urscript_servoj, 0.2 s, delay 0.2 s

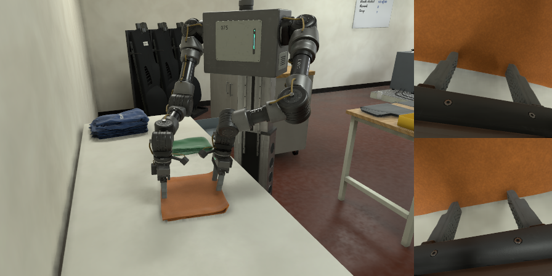R joints 30 -6 -18 55 -14 -85 -98, 574 -105 840, 3 -4 -100, 76 65 0, 70. L joints 53 14 -93 86 -61 -37 101, 432 56 844, 11 -13 -99, -76 -65 0, 72. Torso joints 926. Base. Camera 1336 561 1446, -80 -48 -36, -51 86 -2
servoj([0.5282, -0.1076, -0.3191, 0.9640, -0.2486, -1.4794, -1.7032]) # right
rq_move(93) # right
servoj([0.9266, 0.2502, -1.6319, 1.4967, -1.0703, -0.6457, 1.7647]) # left
rq_move(87) # left
set_torso([0.926])
set_base([0.000, 0.000, 0.0000])

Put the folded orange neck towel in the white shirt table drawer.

servoj([0.5263, -0.1067, -0.3192, 0.9656, -0.2489, -1.4761, -1.7028]) # right
servoj([0.9224, 0.2515, -1.6340, 1.4943, -1.0591, -0.6495, 1.7558]) # left
set_base([0.000, 0.000, -0.0002])
